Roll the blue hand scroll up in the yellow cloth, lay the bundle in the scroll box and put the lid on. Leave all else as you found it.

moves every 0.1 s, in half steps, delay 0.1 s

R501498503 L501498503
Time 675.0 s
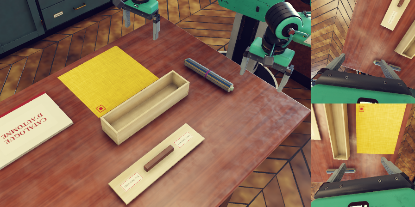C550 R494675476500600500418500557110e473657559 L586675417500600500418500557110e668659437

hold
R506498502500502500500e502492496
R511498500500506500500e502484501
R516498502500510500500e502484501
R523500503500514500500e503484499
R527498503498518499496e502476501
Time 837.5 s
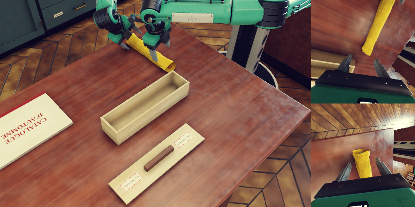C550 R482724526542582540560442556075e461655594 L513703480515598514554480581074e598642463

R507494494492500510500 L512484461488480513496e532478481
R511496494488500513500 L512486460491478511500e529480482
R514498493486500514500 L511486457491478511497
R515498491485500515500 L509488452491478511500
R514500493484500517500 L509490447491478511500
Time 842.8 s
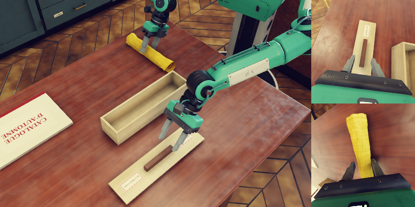C550 R497728511466589469564546561050e461651598 L516713385458582461431500573050e623652445

hold
R501500498499500502496
hold
R500498500499500502496
hold
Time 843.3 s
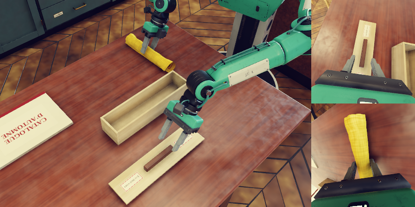C550 R497728511466589469564546561040e461651598 L516713384458582461431500573050e623652445

R502498501498500499496
hold
R502498501500500500496
hold
hold
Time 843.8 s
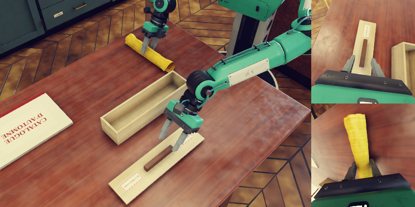C550 R497728511466589468564546561040e461651598 L516713384458582461431500573050e623652445

R502496501
R502494501501500498500
R501490503504500495500
R501486503507500494500
R502484501510500491500
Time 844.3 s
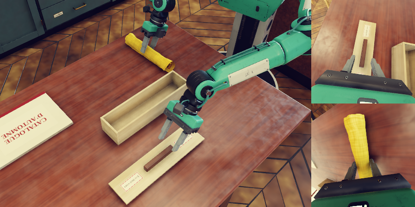C550 R497726511470591472566541563040e461650599 L516713385458582461431500573050e623652445

R502480501511500489500
R501474498512500487500
R501472498512500486500
R502468494514494486505
R500464489513488488500e505478487
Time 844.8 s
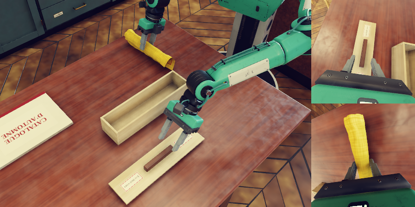C550 R497719510482597483568525569040e462647599 L516713385458582461431500573050e623652445

R499460480513486490500
R500458474515484491500
R500458468515484491500
R501462466513484490500
R504468465511482489500
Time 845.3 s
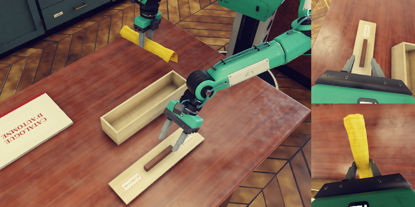C550 R496710502493599493559510580039e464641591 L516713384458582461431500573050e623651445

R503472467510482491500
R502478464507480494500
R503482462503476499500
R503484460502476501500
R504484458500476500500
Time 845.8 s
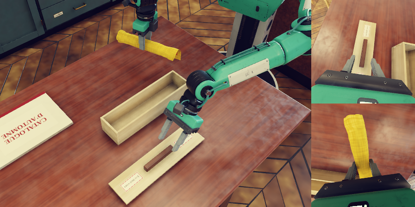C550 R496704492498600498542502591039e466640580 L516713384458582461431500573050e623651445

R505486457500476500500
R506486455500476500500
R506488455500476500500e520496452
R506488455500476500500
R508488456500478500500
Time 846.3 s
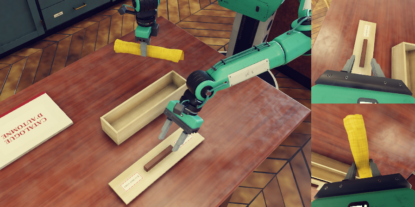C550 R498701478499600499517501598039e471639569 L516713384458582461431500573050e623652445

R508488456502476501500
R506490455502476501500 L501498503
R506492455500476500500
R505494457500476500500
R504496458500476500500
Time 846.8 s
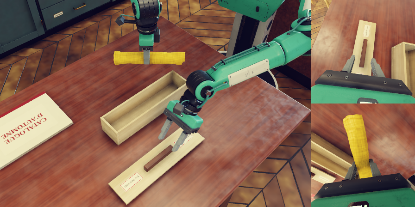C550 R499700466500600500496500600039e477640557 L516714384458582461431500573050e623652445

R504496458500476500500
R502498458500476500500
R502498460500476500500
R502500460500476500500
R502502460499478502500
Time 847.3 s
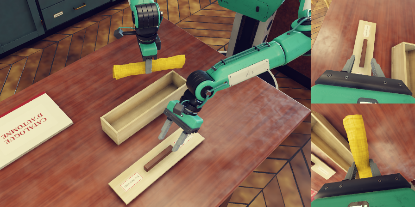C550 R499700454500600501473499596039e484643546 L516714384458582461431500573050e623652445

R501504461497478501500
R503502462498476499500
R503502462500476500500
R501506461499476502500
R500508463499476502500
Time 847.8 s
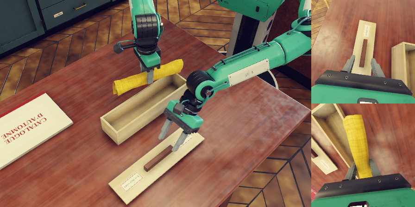C550 R499702443500600501452500588039e492646536 L516713384458582461431500573050e623651445

R501508466500478500500
R501508470500480500500
R500508474497482501500
R499506476497484501500
R499504480500486500500
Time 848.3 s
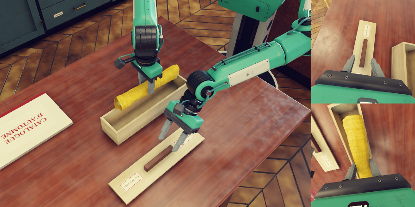C550 R499704434500600500436500577039e502650527 L516714384458582461431500573050e623651445

R501504487500488500500
R501502492499492502500
R500500496
R500498500500498500500
hold
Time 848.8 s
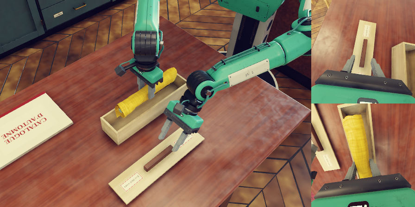C550 R499705431500600501431499573039e507651524 L516714384458582461431500573050e623651445

hold
R503498503
hold
hold
R500498506
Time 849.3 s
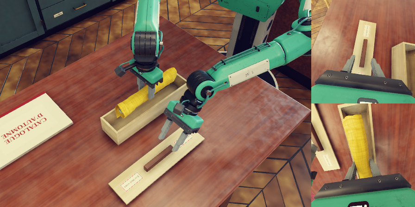C550 R499706431500600501431500573039e507651524 L516714384458582461431500573050e623651445

hold
hold
hold
hold
hold
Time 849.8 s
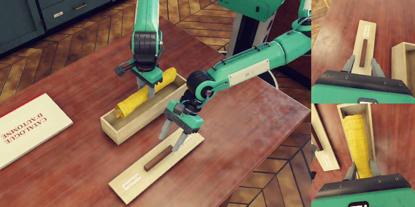C550 R499706431500600501431500573039e506651524 L516714384458582461431500573050e623651445

hold
R502500505
R500504504
R500510504
R501516503
R500520504
R500522504
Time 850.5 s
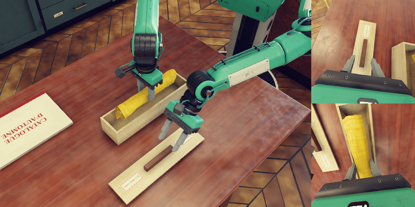C550 R499709431500600501431500573039e506653524 L516714384458582461431500573050e623651445

R500522504
R501522503
R499522502
R501522503
R501520503
